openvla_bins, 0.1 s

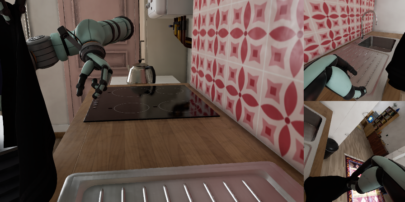R -218 -132 393, 1 96 26, -51 23 -83, 0, tips 12 33 104, 14 44 105, 5 38 52. L -146 -19 577, -30 88 -37, -89 -12 44, 20, tips 12 -17 104, 13 -62 105, 5 -36 62. Camera 323, 0 -96 -27

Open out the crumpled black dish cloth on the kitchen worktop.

128 128 128 128 128 128 0 128 128 128 128 128 128 128 128 128 125 128 128 135 135 128 62 128 128 128 128 128 128 128 128 128
